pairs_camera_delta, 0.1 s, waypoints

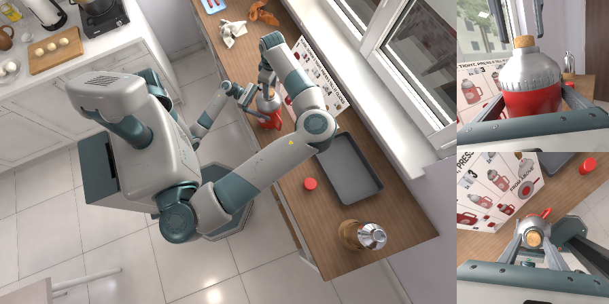R 180 -268 1004, 14 32 94, -49 85 -22, 56. L 217 -216 1114, 86 43 -28, -49 85 -21, 118. Base. Camera 1174, -15 -32 -94

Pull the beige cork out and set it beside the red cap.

R: position x=+0 y=+6 z=+14 rotation rx=+0.2 ry=+0.6 rz=-0.1 | L: position x=+0 y=+0 z=+0 rotation rx=-0.4 ry=+0.1 rz=-0.3 grip=-10 | base forward=+0 left=+1 turn_left=+0.0
